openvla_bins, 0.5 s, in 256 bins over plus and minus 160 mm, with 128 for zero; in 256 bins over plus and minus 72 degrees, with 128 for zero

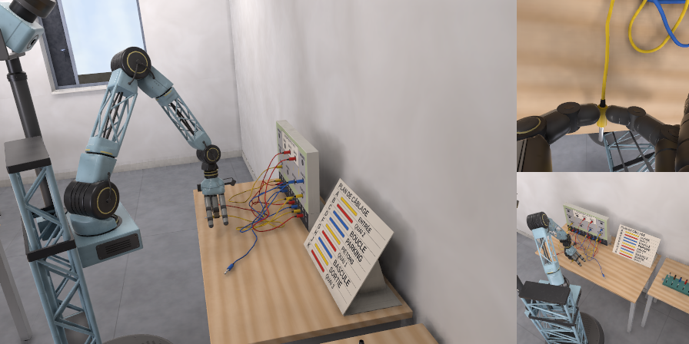R -182 191 1819, 10 97 22, 17 20 -96, 6, tips 0 -16 158, 30 115 165, 0 13 160, -30 110 168. Base. Camera 888, -7 -93 -37

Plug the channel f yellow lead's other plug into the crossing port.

130 68 152 122 72 110 0 128 130 127 128 126 130 128 125 126 128 124 130 128 128 128
